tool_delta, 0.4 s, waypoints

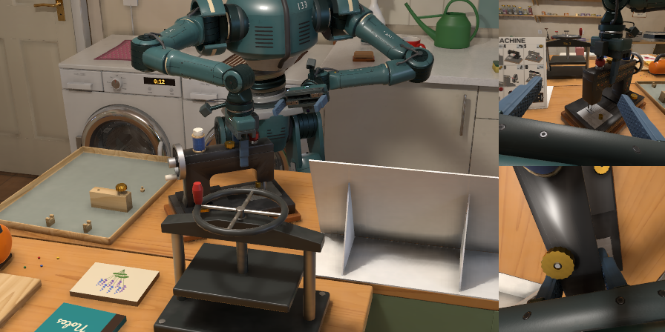R -41 725 1635, -1 100 0, -30 0 95, 44. L 109 659 1799, -37 6 -93, -90 21 38, 110. Base. Camera 888, -1 42 91, 100 3 0

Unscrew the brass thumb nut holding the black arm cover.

R484484495500499508490 L500499499500500500500 B500500499
